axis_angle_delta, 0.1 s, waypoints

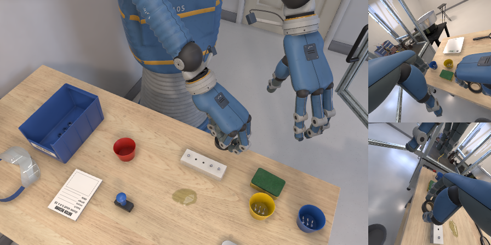R 772 -28 953, 1 0 -100, 85 53 1, 51, tips 26 33 198, 42 109 200, 11 112 199, -18 68 91. L 818 128 1097, 0 0 -100, -100 0 0, 154, tips 26 17 196, 37 -167 198, 7 -168 200, -22 -169 194. Camera 1269 -324 1761, -59 18 -79, 30 95 0

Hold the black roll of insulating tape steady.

right position: -0.9 -3.7 2.9; rotation: -0.03 0.10 -0.99 3.5; gripper: 3.7; thumb: 0.1 1.7 -0.3; index: -0.1 -0.9 -0.2; middle: 0.0 -0.8 -0.3; ring: 0.0 -0.1 0.0
left position: 0.0 0.0 0.0; rotation: 0.53 -0.84 0.09 0.2
